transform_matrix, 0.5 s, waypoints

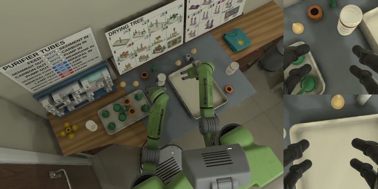R 543 -373 133, 38 -2 -93, -8 -100 -1, 65, tips 18 -40 147, 18 40 146, -18 40 146, -18 -40 146. L 530 -113 175, 45 -22 -87, -45 -89 0, 64, tips 18 40 147, 18 -40 146, -18 -40 146, -18 40 146. Base. Camera 170 171 1397, 29 -15 -95, -47 -88 -1
right matrix: 0.922 -0.085 0.378 0.543 -0.083 -0.996 -0.022 -0.373 0.378 -0.011 -0.926 0.133; gripper: 0.065; thumb: 0.018 -0.040 0.147; index: 0.018 0.040 0.146; middle: -0.018 0.040 0.146; ring: -0.018 -0.040 0.146
left matrix: 0.773 -0.450 0.447 0.530 -0.392 -0.893 -0.221 -0.113 0.499 -0.004 -0.867 0.175; gripper: 0.064; thumb: 0.018 0.040 0.147; index: 0.018 -0.040 0.146; middle: -0.018 -0.040 0.146; ring: -0.018 0.040 0.146
base: 0.000 0.000 0.000

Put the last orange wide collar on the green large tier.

right matrix: 0.790 -0.586 0.181 0.423 -0.571 -0.810 -0.132 -0.539 0.224 0.001 -0.975 0.111; thumb: 0.018 -0.041 0.147; index: 0.018 0.041 0.146; ring: -0.018 -0.041 0.146
left matrix: 0.692 -0.545 0.472 0.648 -0.449 -0.838 -0.309 -0.107 0.565 0.002 -0.825 0.109; thumb: 0.018 0.040 0.146
